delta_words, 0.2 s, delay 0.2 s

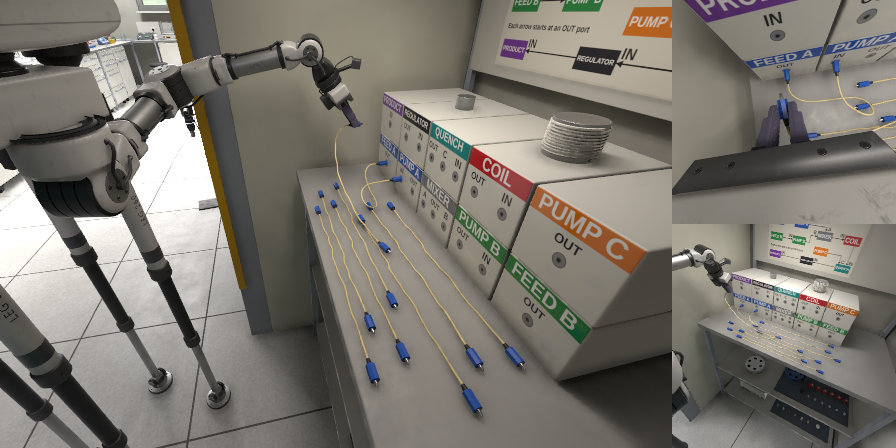R 51 267 926, 52 84 15, 28 0 -96, 14. Base. Camera 454, 0 56 83, 100 0 0

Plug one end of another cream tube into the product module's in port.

R right 66 down 4 away 10 cw 3 close 14 B500500500
